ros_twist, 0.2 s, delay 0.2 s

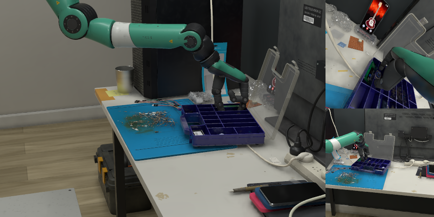R 716 -321 42, -2 -11 -99, 99 -17 0, 22, tips 21 28 153, 23 88 155, 8 54 92. Camera 76 -1831 633, 25 91 -34, 96 -27 -1

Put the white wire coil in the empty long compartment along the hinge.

twist: {linear: {x: -0.052, y: -0.004, z: 0.130}, angular: {x: -0.04, y: -0.36, z: 0.02}}
gripper: {position: 0.034}
thumb: {thumb_x: 0.000, thumb_y: -0.015, thumb_z: 0.000}
index: {index_x: 0.000, index_y: 0.016, index_z: 0.000}
middle: {middle_x: 0.000, middle_y: 0.000, middle_z: 0.000}
